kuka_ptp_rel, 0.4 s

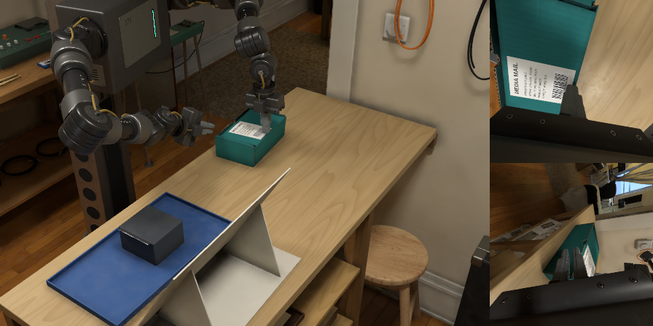R joints 81 52 -122 133 5 -16 -26, 409 -87 932, 28 84 -46, 15 43 89, 8. L joints 103 -12 -117 62 -68 22 72, 584 -40 945, 5 -1 -100, 99 -9 5, 0. Torso joints 731. Base. Camera 1173 -1489 1879, -34 75 -56, 91 41 -1

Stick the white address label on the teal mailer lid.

R: PTP_REL {A1 -1.97, A2 -6.77, A3 1.51, A4 -3.49, A5 -0.44, A6 -5.99, A7 3.35}
R: GRIP(0.4)
L: PTP_REL {A1 -0.61, A2 -0.22, A3 -0.36, A4 -0.66, A5 0.29, A6 -0.16, A7 -0.30}
